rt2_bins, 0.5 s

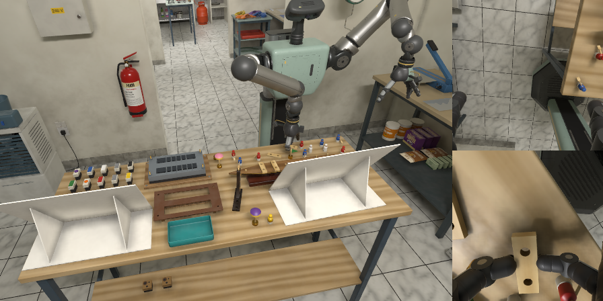R 349 -110 19, 1 0 -100, -81 58 0, 18, tips 0 -20 129, 23 87 141, 0 16 130, -23 90 139. L 418 343 266, 0 0 -100, 0 -100 0, 126, tips 0 76 145, 23 -102 129, 0 -74 147, -23 -102 129. Base. Camera 1442 -633 850, -80 15 -58, 20 98 -3

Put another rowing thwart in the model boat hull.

0 128 128 151 128 128 128 249 128 128 128 128 128 128 128 128 128 128 127 129 128 128 128 128 128 128 0 128 128 128 128 128 128 128 128 128 128 128 128 128 128 128
